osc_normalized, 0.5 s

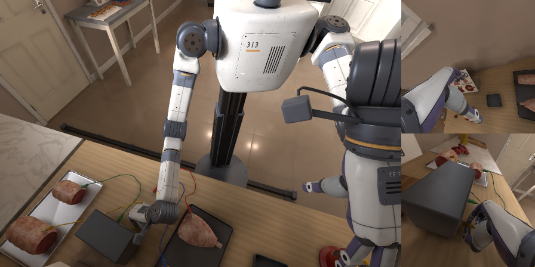R 497 -474 34, 26 -20 -95, -60 -80 0, 1, tips 18 34 106, 19 55 108, 7 45 64, -10 43 57, -22 42 52. L 623 -50 540, 0 0 -100, -100 0 0, 96, tips 15 12 123, 21 -106 124, 4 -106 125, -13 -107 122, -28 -104 102. Base. Camera 668 -250 848, -61 6 -79, 8 100 1

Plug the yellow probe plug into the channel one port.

[0.030, -0.016, -0.007, 0.000, 0.000, 0.000, 1.00, 0.001, 0.008, -0.004, 0.001, -0.004, -0.006, 0.000, -0.002, -0.007, 0.000, 0.000, -0.006, 0.000, 0.000, 0.000, 0.000, 0.000, 0.000, 0.000, 0.000, 0.000, -1.00, 0.000, 0.000, 0.000, 0.000, 0.000, 0.000, 0.000, 0.000, 0.000, 0.000, 0.000, 0.000, 0.000, 0.000, 0.000, 0.000, 0.000, 0.000]
